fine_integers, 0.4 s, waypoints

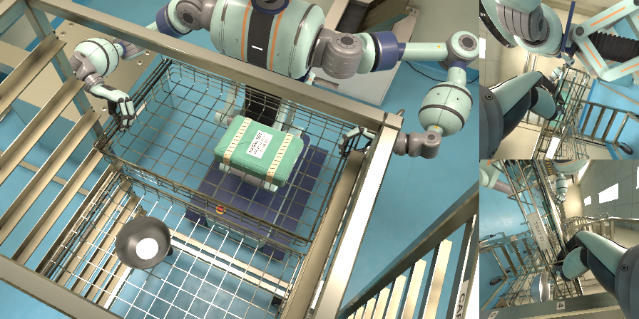R 440 -280 1007, 58 44 -69, -29 90 33, 0, tips 17 38 123, 20 53 123, 6 52 124, -13 53 122. L 244 334 1000, 54 -55 -64, 37 83 -41, 1, tips 16 -40 123, 21 -57 123, 2 -54 125, -12 -57 121. Camera 938 327 2044, -45 -21 -87, -42 91 0
44027,-28014,100707,-2108,23848,5502,0,1654,3783,12338,2030,5325,12256,609,5194,12414,-1302,5290,12158,24373,33377,99963,2748,23503,-7038,66,1577,-4009,12341,2138,-5744,12349,159,-5407,12459,-1246,-5670,12055

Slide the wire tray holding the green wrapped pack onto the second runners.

43381,-28131,102172,-2274,23444,5758,0,2114,7779,9930,1984,4087,11738,512,4069,11737,-1103,4395,11761,23676,33330,100718,2879,23062,-7183,0,1779,-7889,9950,2061,-4650,11969,569,-3816,11384,-1088,-4706,11637
